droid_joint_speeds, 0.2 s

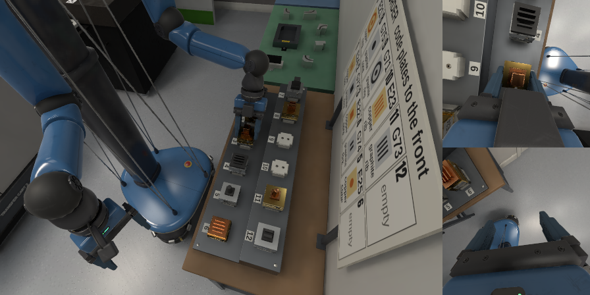R joints 41 -10 119 5 -98 155, 343 -416 131, 20 -5 -98, -25 -97 0, 94. L joints -14 10 81 24 -82 -74, 491 24 55, 3 -42 -91, -100 -7 -1, 53. Torso joints 831. Base. Camera 622 -439 685, -25 50 -83, 93 36 -7

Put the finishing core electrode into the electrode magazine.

[0.00, 0.00, 0.00, 0.00, 0.00, 0.00, 0.00, 0.00, 0.01, -0.11, 0.01, 0.09, -0.04, 0.54, 0.000, 0.000, 0.000, 0.00]
